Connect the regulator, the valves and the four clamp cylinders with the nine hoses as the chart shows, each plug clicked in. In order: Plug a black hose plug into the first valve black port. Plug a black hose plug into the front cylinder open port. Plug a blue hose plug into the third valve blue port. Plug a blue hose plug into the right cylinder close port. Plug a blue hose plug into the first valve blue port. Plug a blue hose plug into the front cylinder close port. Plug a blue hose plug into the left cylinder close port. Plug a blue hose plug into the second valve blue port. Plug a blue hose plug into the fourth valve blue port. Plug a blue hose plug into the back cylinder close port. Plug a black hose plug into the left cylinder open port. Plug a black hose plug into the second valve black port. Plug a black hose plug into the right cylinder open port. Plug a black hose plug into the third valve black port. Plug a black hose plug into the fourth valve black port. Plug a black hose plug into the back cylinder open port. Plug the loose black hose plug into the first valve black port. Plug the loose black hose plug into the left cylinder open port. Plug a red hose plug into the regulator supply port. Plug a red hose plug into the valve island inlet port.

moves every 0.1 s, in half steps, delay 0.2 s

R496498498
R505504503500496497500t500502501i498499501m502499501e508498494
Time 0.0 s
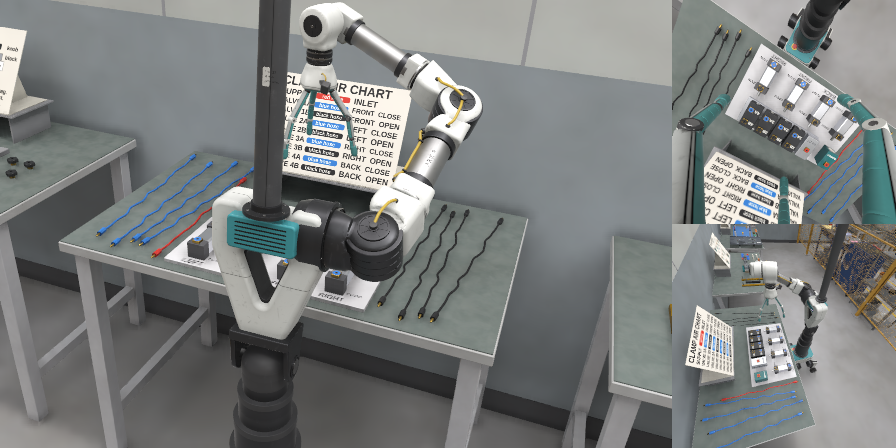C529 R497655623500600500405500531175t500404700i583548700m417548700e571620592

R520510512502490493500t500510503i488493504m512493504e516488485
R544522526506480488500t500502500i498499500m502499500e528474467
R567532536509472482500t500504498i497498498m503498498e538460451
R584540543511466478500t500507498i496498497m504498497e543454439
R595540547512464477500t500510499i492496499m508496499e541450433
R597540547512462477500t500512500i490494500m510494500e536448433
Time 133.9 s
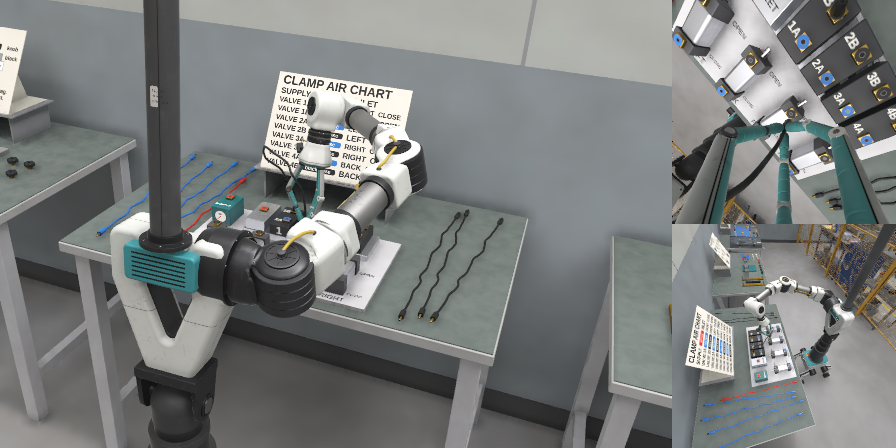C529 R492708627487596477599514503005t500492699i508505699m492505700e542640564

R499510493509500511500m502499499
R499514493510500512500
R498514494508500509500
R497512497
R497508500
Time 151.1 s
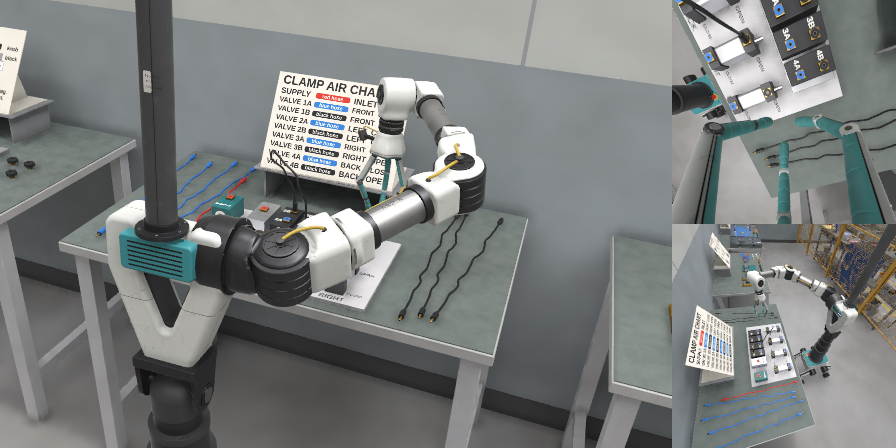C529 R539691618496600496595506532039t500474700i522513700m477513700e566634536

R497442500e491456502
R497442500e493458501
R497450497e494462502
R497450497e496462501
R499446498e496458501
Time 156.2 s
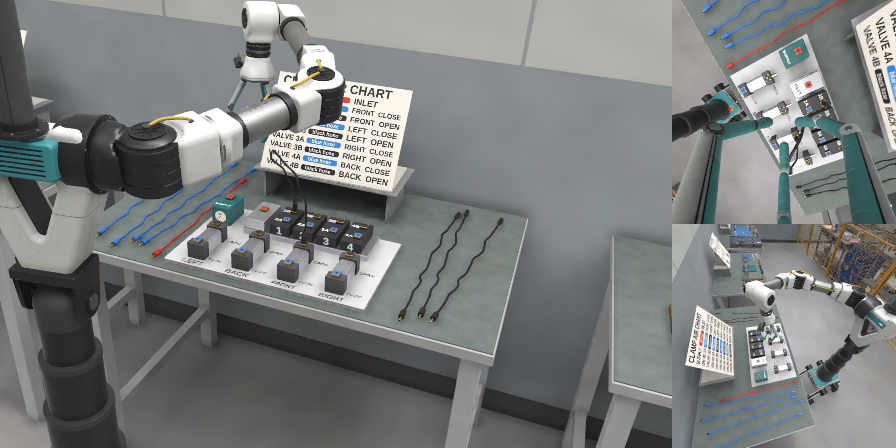C529 R457660648497600495598504522039t500474700i522513700m477513700e497606573

R443510500499550496500
R445510498500550497500t500501500m501499500
R445510498500550497500
R445512498502550496500
R443512497501550494500
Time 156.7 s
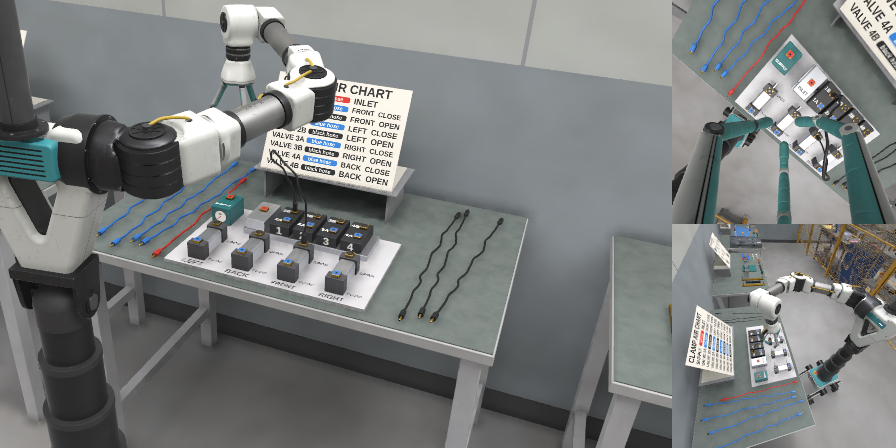C529 R446663648499600496599501486038t500474700i522513700m478513700e493607577

R445514496501548494500
R442514495499548496500
R443514497500548497500i499499500
R442514498500550497500
R442514498502550496500
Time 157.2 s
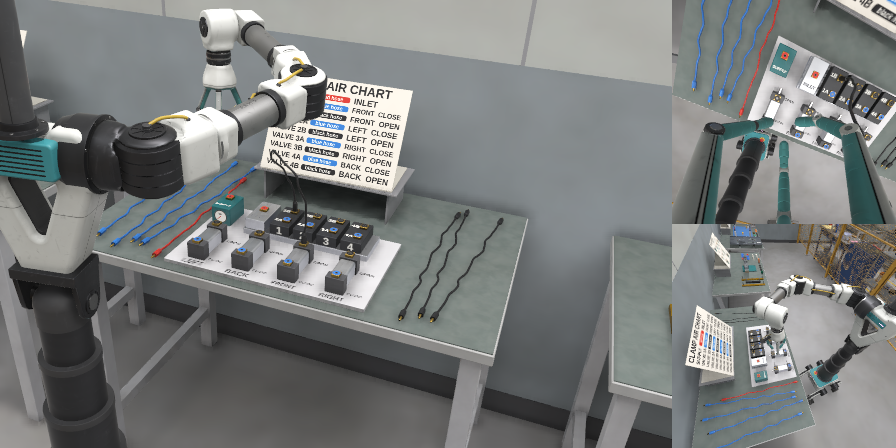C529 R435666648501600496588497453038t500475700i522513700m478512700e488608581

R442512498502550496500
R442510498502550496500
R443512497500550497500
R445518496500550497500t500501500
R449524497500550497500
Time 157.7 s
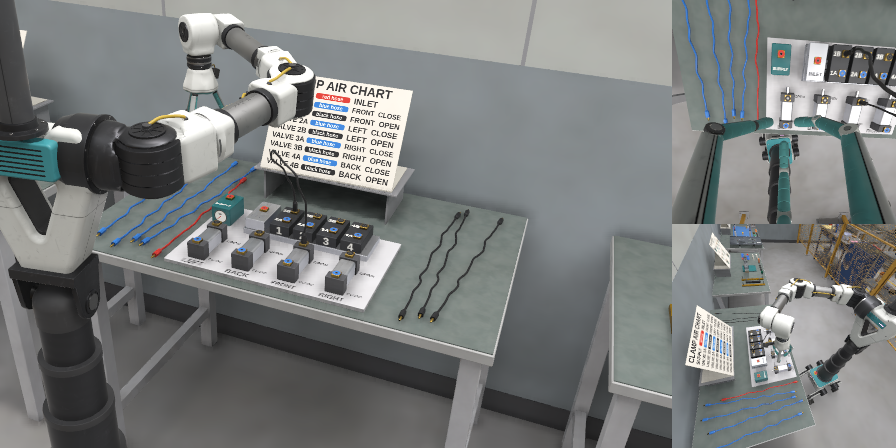C529 R424669648502600496566496425037t500475700i521512700m478512700e482609585

R455530498500550497500
R458534498502548499500
R461536496502548499500
R463536496503548500500
R465534495502550499500i499500500m501499500
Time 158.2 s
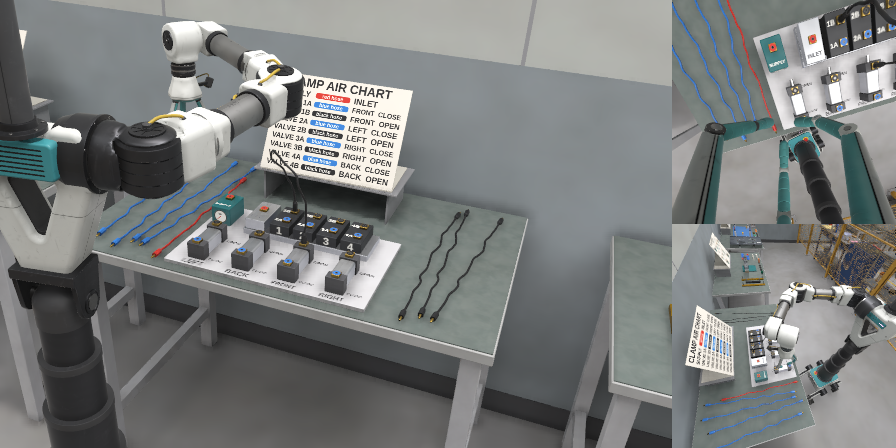C529 R414675648502600496536495407036t500476700i521512700m478512700e476611589

R466536496503550500500
R468536495502550499500m501500500
R468536495502550499500
R466536496502550499500e483514508
R463536496503550500500
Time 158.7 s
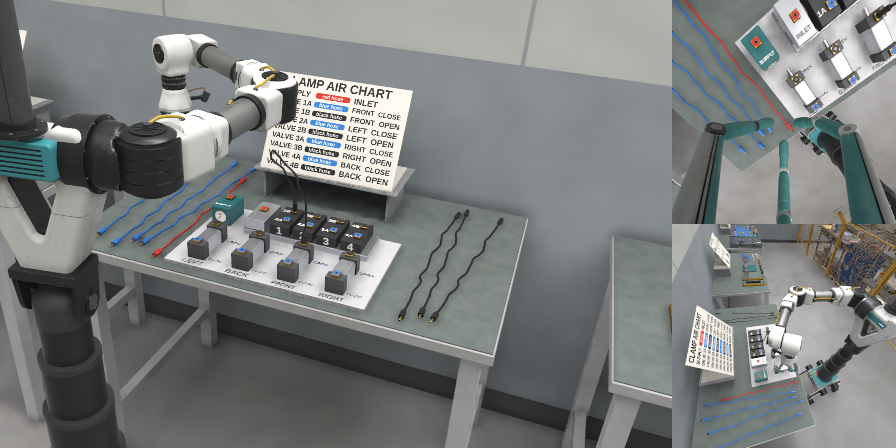C529 R408683647501600496501496400035t500476700i521512700m479512700e473615591

R463536496503550500500t500501500
R462536495503550500500
R462536492502548499500
R461536493502548499500
R464536493502550499500
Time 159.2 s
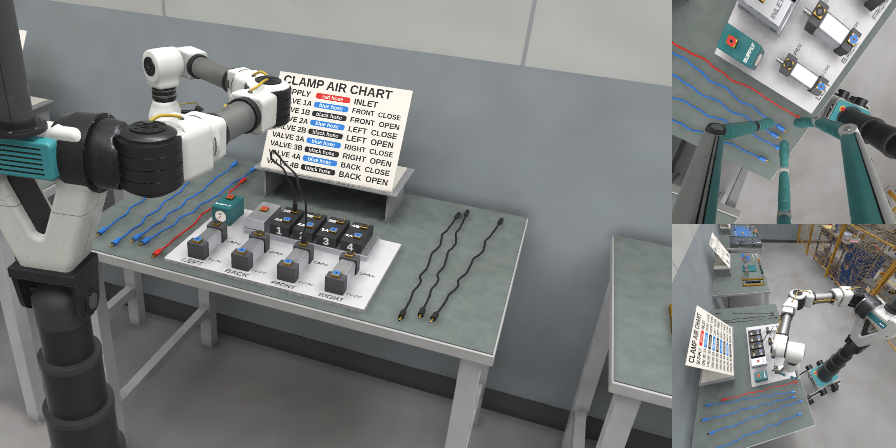C529 R401690647500600497466498406034t500477700i521512700m480512700e470618592

R463536496503550500500
R465536498503550500500i499499500m501499500
R465536498503550500500
R463534496502550499500
R465536495502550499500
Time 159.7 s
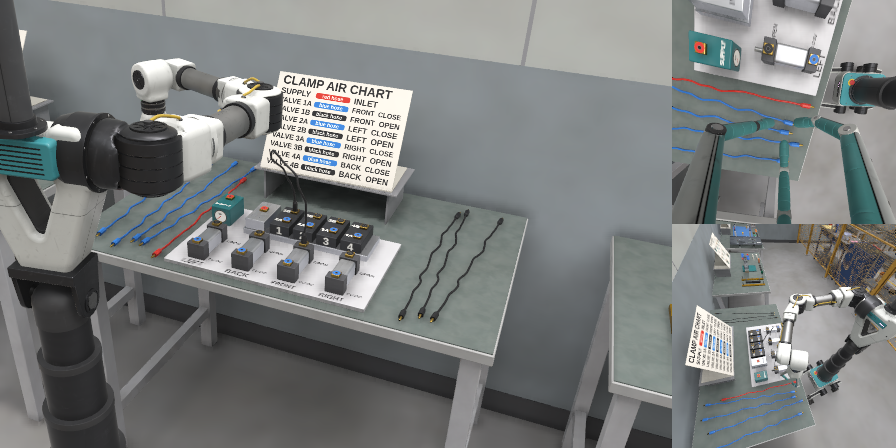C529 R394698646500600498435499424033t500477700i520512700m480512699e465623594

R465538495502548499500
R469542494503548500500
R472544494503548500500t500501500
R478546495503550500500
R483548495500550500500
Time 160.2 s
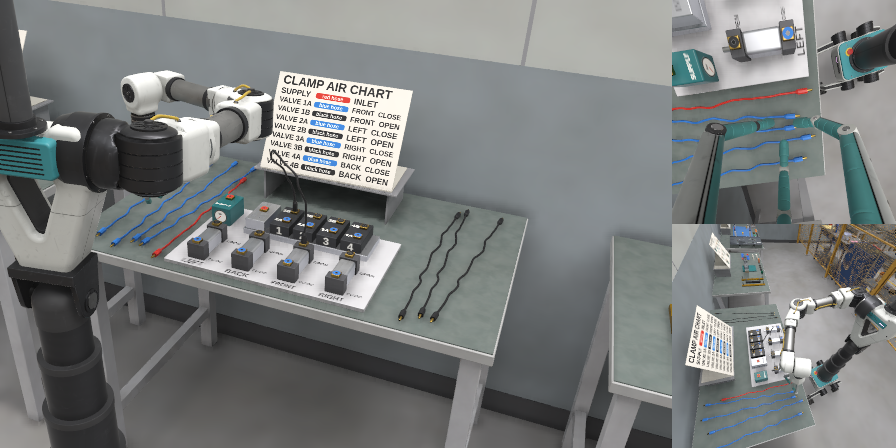C529 R387706646500600499413500451033t500477700i520511700m481511699e460627596

R488550494500550500500
R489552493500550500500
R488554492500550500500
R488556492500550500500i499500500m501500500
R487556490500550500500
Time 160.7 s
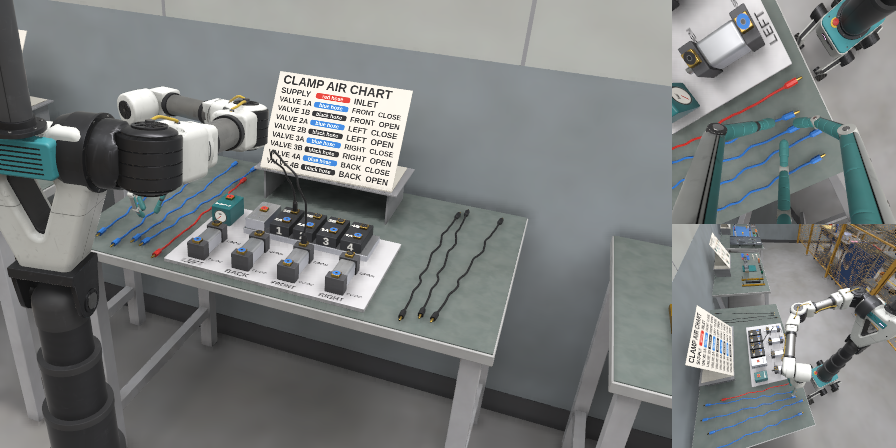C529 R384717645500600500401500484032t500478700i520511700m481511699e457633596

R488554492500548500500
R488546494500542500500
R489536496502532499500
R492520499502520499500
hold
